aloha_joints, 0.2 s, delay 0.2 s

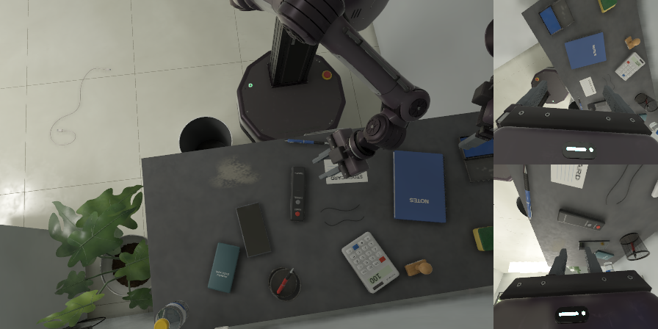R joints 133 -12 -135 87 -77 37 64, 503 -93 166, 11 -52 -85, 98 20 1, 34. L joints 162 14 -146 90 -73 63 -164, 486 198 366, 4 6 -100, 84 -54 0, 110. Torso joints 620. Camera 683 -318 1082, -23 4 -97, 14 99 0
[2.819, 0.242, -2.552, 1.564, -1.276, 1.102, -2.860, 1.00, 2.316, -0.204, -2.361, 1.515, -1.345, 0.640, 1.122, 0.31, 0.620]

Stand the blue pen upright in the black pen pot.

[2.818, 0.241, -2.552, 1.562, -1.276, 1.103, -2.861, 1.00, 2.249, -0.077, -2.233, 1.707, -1.228, 0.631, 1.577, 0.31, 0.620]
